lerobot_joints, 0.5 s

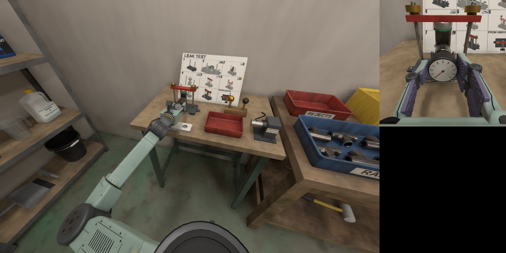R joints -87 65 83 114 148 30 -37, 855 205 73, 99 -8 -14, -8 -100 0, 48. Torso joints 609. Base. Head 11 41. Camera 238 17 486, 74 15 -66, 20 -98 0
{"j1.pos": -87.2, "j2.pos": 65.4, "j3.pos": 82.8, "j4.pos": 114.0, "j5.pos": 148.3, "j6.pos": 29.7, "j7.pos": -36.8, "grip.pos": 40, "t1.pos": 608.6, "forward.pos": 0.0, "left.pos": 0.0, "turn_left.pos": 0.0, "pan.pos": 11.4, "tilt.pos": 41.3}

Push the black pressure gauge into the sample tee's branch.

{"j1.pos": -86.5, "j2.pos": 65.3, "j3.pos": 82.6, "j4.pos": 113.4, "j5.pos": 148.4, "j6.pos": 29.7, "j7.pos": -36.8, "grip.pos": 33, "t1.pos": 608.6, "forward.pos": 0.1, "left.pos": 0.1, "turn_left.pos": 0.0, "pan.pos": 11.4, "tilt.pos": 41.3}
